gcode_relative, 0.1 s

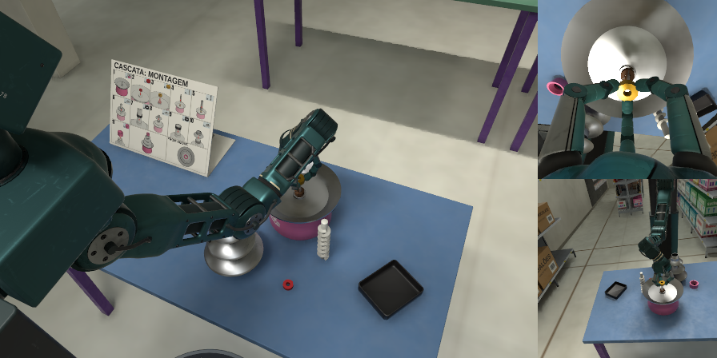R 586 -109 891, 0 -1 -100, -35 -94 1, 26, tips 0 -22 150, 19 11 150, -18 10 150. Camera -120 -413 1781, 57 32 -75, 42 -91 -7

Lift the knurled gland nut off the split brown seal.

G91 G1 X1.7 Y7.4 Z1.9 A0.0 B0.3 C1.7 S10.9
